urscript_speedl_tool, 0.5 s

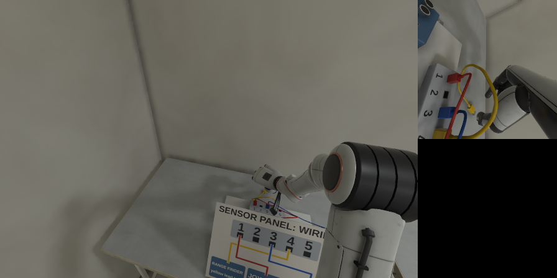R 300 741 610, 35 84 41, -69 -7 72, 25, tips 21 34 176, 22 99 178, 9 62 106, -14 57 93, -30 55 85. Base. Camera 815, 0 58 82, 100 0 0

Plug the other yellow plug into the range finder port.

speedl(in_tool([0.006, 0.002, 0.010, 0.19, -0.07, 0.05]), a=5)
rq_move(209)
set_thumb([0.000, 0.000, 0.000])
set_index([0.000, 0.000, 0.000])
set_middle([0.000, 0.000, 0.000])
set_ring([0.000, 0.000, 0.000])
set_little([0.000, 0.000, 0.000])
set_base([0.000, 0.000, 0.000])
